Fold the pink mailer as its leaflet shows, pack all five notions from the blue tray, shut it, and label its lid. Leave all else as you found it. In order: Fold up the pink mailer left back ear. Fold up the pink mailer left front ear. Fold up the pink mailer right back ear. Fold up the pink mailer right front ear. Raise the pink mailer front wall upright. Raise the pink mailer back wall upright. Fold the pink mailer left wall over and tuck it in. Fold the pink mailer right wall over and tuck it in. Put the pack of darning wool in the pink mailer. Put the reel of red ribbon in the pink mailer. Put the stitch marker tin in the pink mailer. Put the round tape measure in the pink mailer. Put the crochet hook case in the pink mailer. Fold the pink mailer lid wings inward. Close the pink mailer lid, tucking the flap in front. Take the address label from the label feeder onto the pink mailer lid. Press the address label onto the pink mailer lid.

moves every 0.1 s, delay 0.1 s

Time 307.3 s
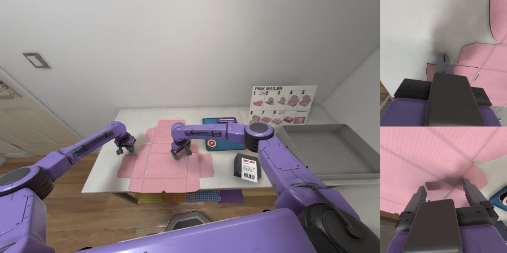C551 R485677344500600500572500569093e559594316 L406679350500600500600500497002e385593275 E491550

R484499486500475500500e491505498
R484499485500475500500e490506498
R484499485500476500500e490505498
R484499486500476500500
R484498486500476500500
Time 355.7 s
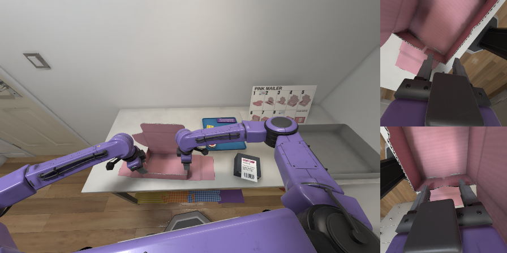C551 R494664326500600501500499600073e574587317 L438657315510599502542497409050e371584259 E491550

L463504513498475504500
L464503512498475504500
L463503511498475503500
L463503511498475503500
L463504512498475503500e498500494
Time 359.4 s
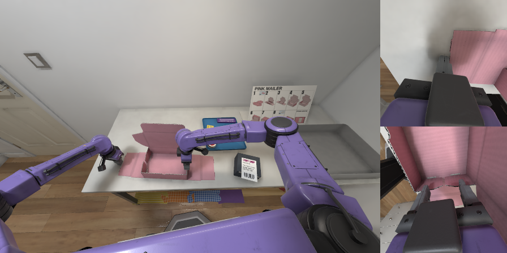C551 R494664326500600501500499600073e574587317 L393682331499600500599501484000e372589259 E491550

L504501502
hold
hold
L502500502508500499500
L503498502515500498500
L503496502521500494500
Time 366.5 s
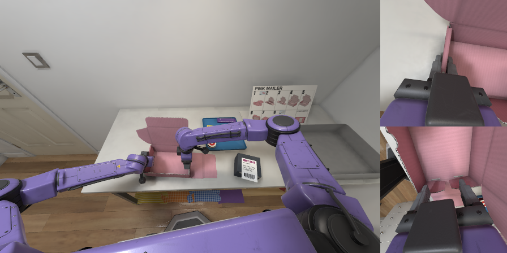C551 R494662326500600501501499600074e575586317 L438674335497585553600507495015e377591265 E491550

L499511500
L500512500500500501507
L500514500
L500516500
L499514500
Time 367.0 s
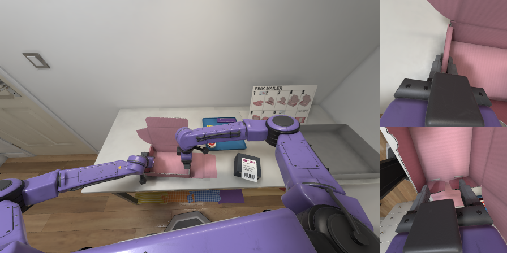C551 R494662326500600500501500600074e575586317 L438676335497584553600507495016e377592266 E491550

L499513500500500501506
L499515500
L499515500500500502508
hold
L499513501
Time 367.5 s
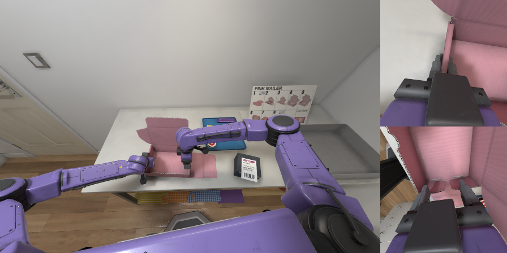C551 R494662326500600501501499600074e575586317 L438678335496585552600507495017e377592267 E491550

L499513501502500501500
hold
hold
hold
hold
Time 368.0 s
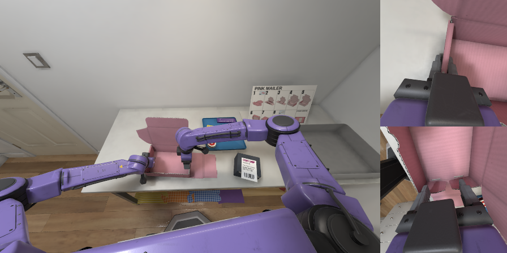C551 R494662326500600501501499600074e574586317 L438678335496586551600508494017e377592267 E491550

hold
R499501504
hold
hold
hold
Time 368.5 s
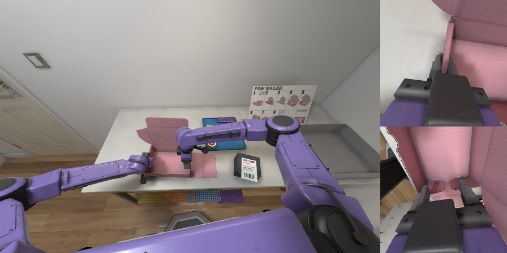C551 R494662326500600501501499600074e574586317 L438678335496586551600508494017e377592267 E491550

hold
R506487502500503500500 L501506502503499498490
R514476503500507500500 L503501502503499495500
R527480504499514500500e527485494 L503500502
R536495503499519500500e535494489 L501499502503500498494
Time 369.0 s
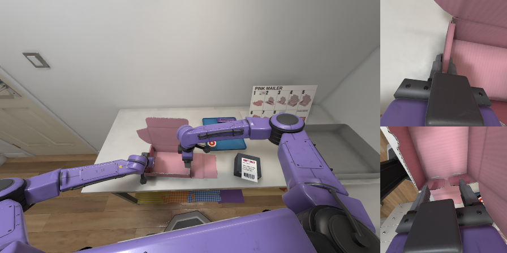C551 R497657326499600501505499600074e577583316 L439678334499586551600503496014e378592266 E491550

R537507502499523500500e532501488 L490499503
R532511500499524500460e524500490 L478499503
R522509499500524499460e517499493 L467499503
R515506498500525499460e511498495 L462500502
R511504497500525499467e511500495 L461501502
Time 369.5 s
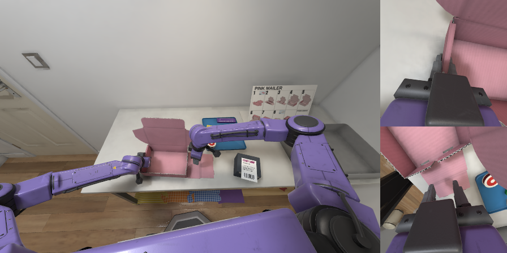C551 R509659326499600500535500594034e587582312 L433677335501585552600502496014e374590262 E491550

R511504497500525500500 L464502503
R512505498500525500500 L475504502
R511505499500525500500 L486506501
R510505499500525500500
R510505499499525500500
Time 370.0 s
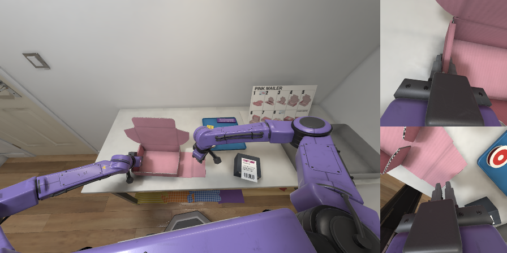C551 R514661325500600500565500576012e591581311 L422678336500586551600502496014e371588257 E491550

R510505499499524500500e509500495
R510504499500524500500e510502494
R511505498500524500500
R510506498500525500500
R511511500500525500500
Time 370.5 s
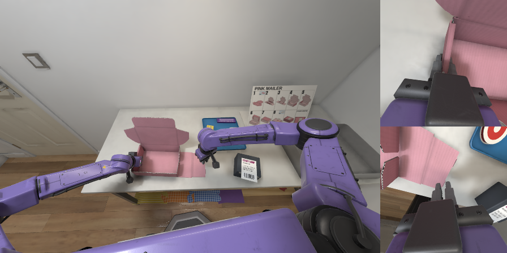C551 R518663324499600500587500550012e595581309 L422678336500586551600502496014e371588257 E491550

R512517502500525499494
R513525506500525499500e504510496
R513533508499524500500e503514496
R512538509500521500500e501519496
R509539507500517500500
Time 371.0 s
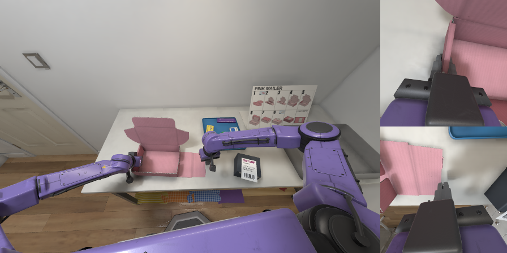C551 R523671325500600500599500517002e597583307 L422678336500586551600502496014e371587257 E491550

R505529505
R502516502
hold
hold
R499500500500500500500
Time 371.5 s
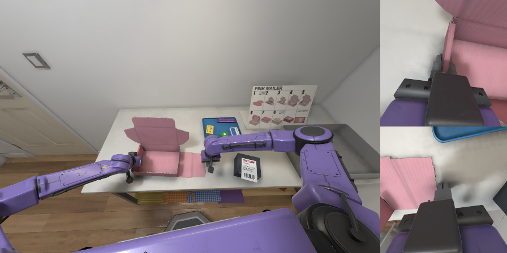C551 R525680327500600500600500505002e596588306 L422678336500586551600502496014e371587257 E491550

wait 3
R499500499
hold
hold
R499499500
hold
hold
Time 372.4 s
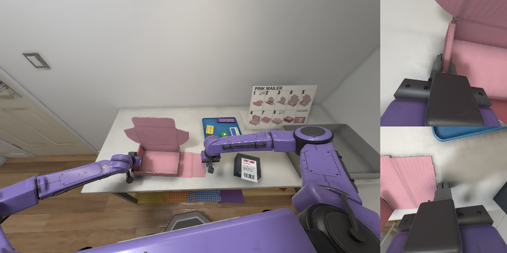C551 R525680326500600500600500505002e597588306 L422678335500586551600502496014e371587257 E491550

hold
Re502506497
Re505516492
R499501500e508526487
Re508531484
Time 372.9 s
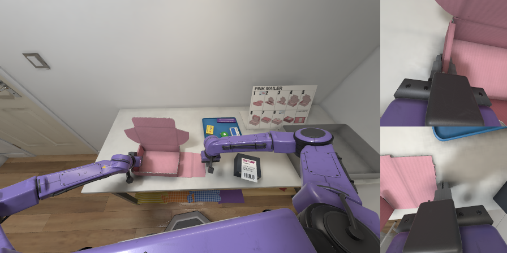C551 R525680326500600500600500506002e597589306 L422678335500586551600502496014e371588257 E491550

Re507533482
Re506532481
Re504532481
Re502532480
Re501528482
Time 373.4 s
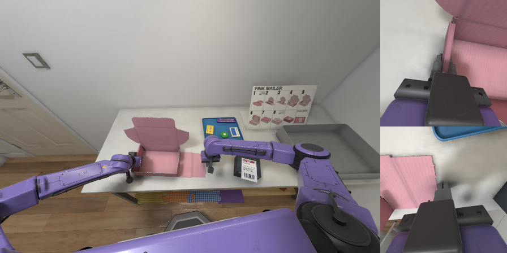C551 R525680326500600500600500505002e600602299 L422678335500586551600502496014e371587257 E491550

hold
hold
hold
hold
R498502501
R497504501
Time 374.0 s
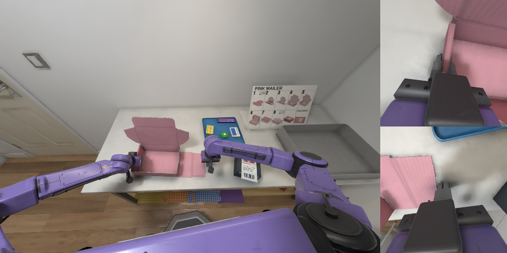C551 R525680326500600500600500505002e600609294 L422678335500586551600502496014e371587257 E491550

R496506501
R494506500
R493504500500499500500
R493503499
R494503499
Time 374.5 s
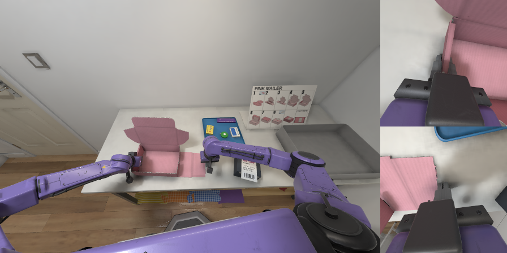C551 R524681327500600500600500506000e598609295 L422678336500586551600502496014e371588257 E491550

R494501499
R494500499
R495499499
hold
hold
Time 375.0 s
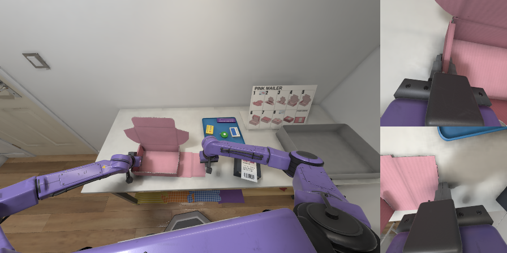C551 R523681326500600500600500506000e598609296 L422678335500586551600502496014e370587257 E491550

hold
R497498500508500500500e503503495
R496496500515500501500
R496494500521500504500
R495493500522501508500
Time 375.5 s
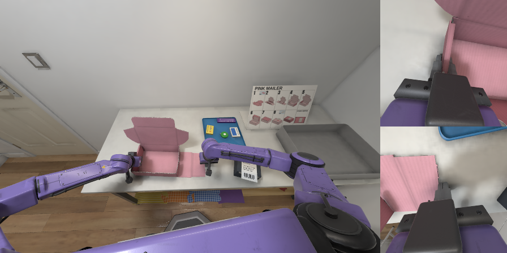C551 R523681326501600509600499506000e599610294 L422678335501586551600502496014e370587256 E491550

R494493500517505513500
R493494499510509518500
R492494499503510522500e523493479 L499505501
R492495499499509524500
R492495499497505526500
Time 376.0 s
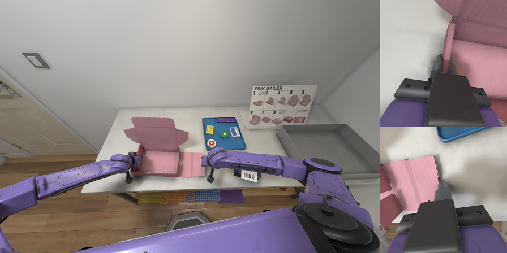C551 R522679326484595527598518497000e607608288 L422678335501586551600502496014e370587256 E491550

R492496499497501527500
R491497499497497527500
R489497500497495527500
R488497500497493526500
R486497501496491525500
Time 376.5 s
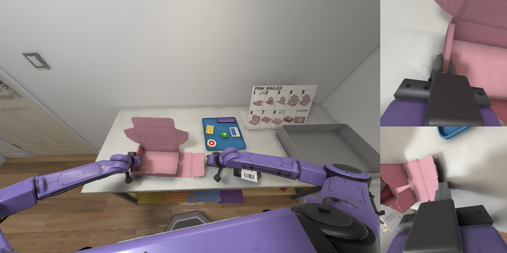C551 R520678326452585523587550496000e615602280 L421678336501586551600502495014e370587256 E491550

R483496501494491522500
R481495503493492518500
R478493503490493512500e490509509
R476492502490494506500
R476485501492496503500
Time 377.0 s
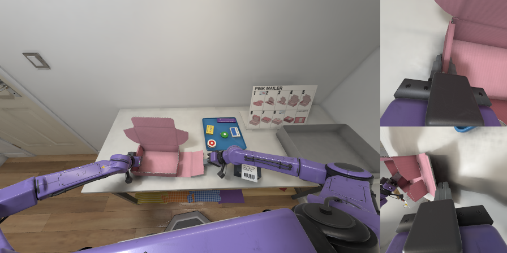C551 R514676326430571509571570499001e616601281 L421678335500586551600502496014e370587256 E491550

R477479501495498501511
R479475501
R477475501499499500540
R476480501500500500540
R474484502500500500525
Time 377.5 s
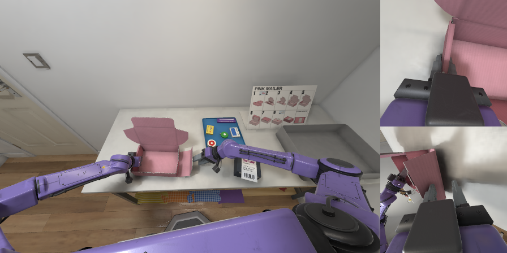C551 R506668326429570503570571497051e613602285 L421678336500586551600502496014e371587257 E491550

R480490502
hold
hold
hold
R499501501
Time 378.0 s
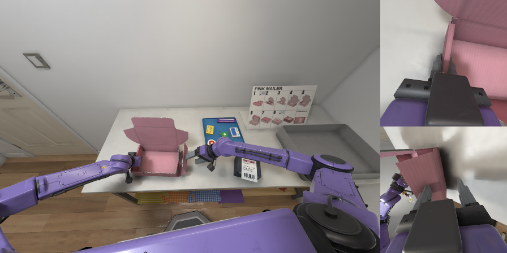C551 R500665327429570503570571497065e610603288 L422678336500586551600502496014e371587257 E491550

hold
R491501501500500499503e494507503
R478502502500500499503e486512509
R467502502500500499495e477516515
R461501503e472516518
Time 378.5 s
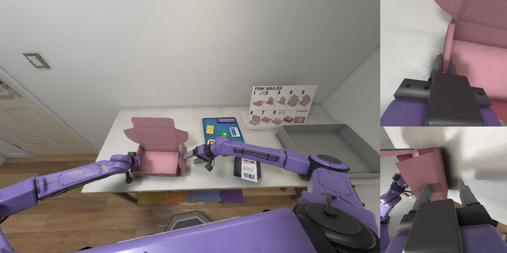C551 R496664327429570503570571497066e608604289 L421678336500586551600502496014e371587256 E491550

R463499502499500496494
R468496502499500490500
R473497501499500483500
R475499502499499478500
R477503502499500475497e450495533
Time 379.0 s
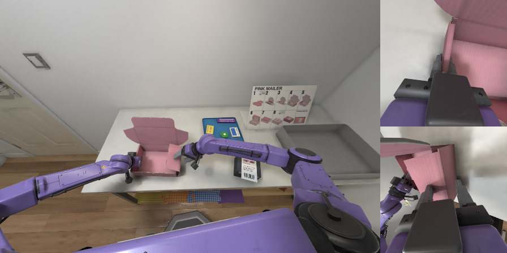C551 R483664327437578503577563496058e597608298 L421678336500586551600502496014e371587256 E491550

R480508502499500474507
R485515501500500473500
R492524501499500474500
R499529500499500474495
R504529500499500474500e456496511
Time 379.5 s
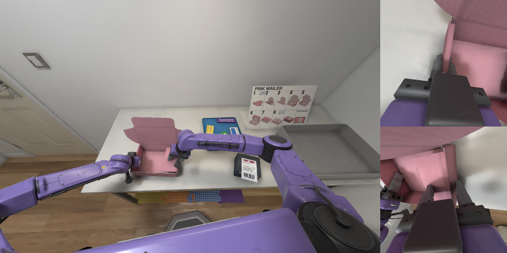C551 R477668328468595501595532496054e577605310 L422678336501586551600502496014e371587256 E491550

R506522502503500477496e462497508
R506514505509500483500
R505507508515500488494
R505503510519500492500
R504501511520501493494
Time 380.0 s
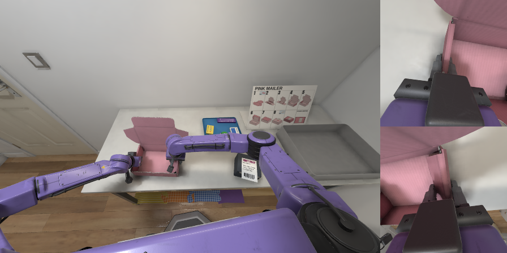C551 R479675329493599510600507497041e564603313 L422678336500586551600502496014e371587256 E491550

R504500511521501493500e490498501
R504499510521501493494
R504499510521500493500
R504498510521500493493
R505499511520500493494
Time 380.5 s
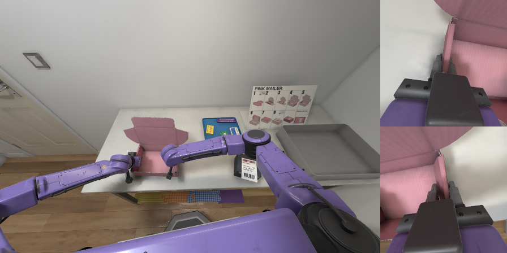C551 R480675333502592538600499497026e560602314 L422678336500586551600502496014e371587257 E491550

R505500510517500494490
R504504507511500495490
R504507505506501497490
R502510503502501497490
R502512503501501498490
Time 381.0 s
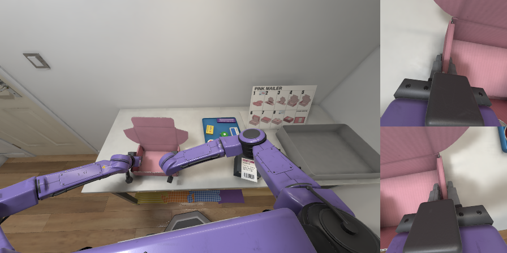C551 R481674335506584554600495497020e556601315 L421678336500586551600502496014e371588257 E491550

R501513503500501498490e496508497
R501514502500501497492
R501516502
R500518502
R500517502499501497495
